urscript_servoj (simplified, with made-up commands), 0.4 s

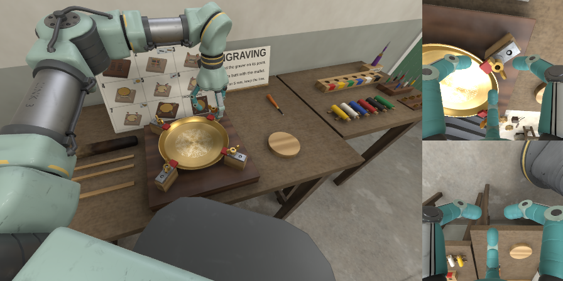R joints 101 80 -78 119 -130 139 75, 350 -421 963, 0 0 -100, -6 100 0, 36, tips 0 -26 132, 23 13 133, -22 13 132. L joints 105 28 -100 86 -110 106 2, 548 144 921, 0 -1 -100, 93 -36 0, 66, tips 0 40 143, 37 -21 144, -35 -20 144. Torso joints 256. Base. Head 16 49. Camera 101 20 1289, 63 18 -75, 27 -96 0
right: servoj([1.7602, 1.3931, -1.3574, 2.0739, -2.2741, 2.4329, 1.3016])
right: rq_move(191)
right: set_thumb([0.000, -0.026, 0.132])
right: set_index([0.023, 0.013, 0.133])
right: set_middle([-0.022, 0.013, 0.132])
left: servoj([1.8249, 0.4942, -1.7380, 1.5048, -1.9282, 1.8540, 0.0334])
left: rq_move(136)
left: set_thumb([0.000, 0.040, 0.143])
left: set_index([0.037, -0.021, 0.144])
left: set_middle([-0.035, -0.020, 0.144])
set_torso([0.256])
set_base([0.000, 0.000, 0.0000])
set_head([0.2784, 0.8512])

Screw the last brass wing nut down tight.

right: rq_move(190)
left: servoj([1.8339, 0.5550, -1.7128, 1.7047, -1.9432, 1.8634, 0.2008])
left: rq_move(127)
left: set_thumb([0.000, 0.043, 0.147])
left: set_index([0.038, -0.022, 0.146])
left: set_middle([-0.038, -0.021, 0.147])
